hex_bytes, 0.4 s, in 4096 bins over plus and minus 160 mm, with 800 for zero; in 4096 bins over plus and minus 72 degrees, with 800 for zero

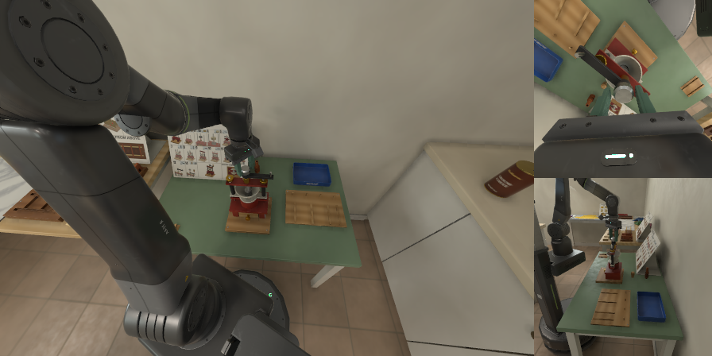R -79 480 437, -1 100 0, -74 0 -68, 43. Base. Head -61 50. Camera 776, 0 77 64, 100 0 0

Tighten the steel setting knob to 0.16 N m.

7FE7FD7FB7FD8092BD9AD800800800800800
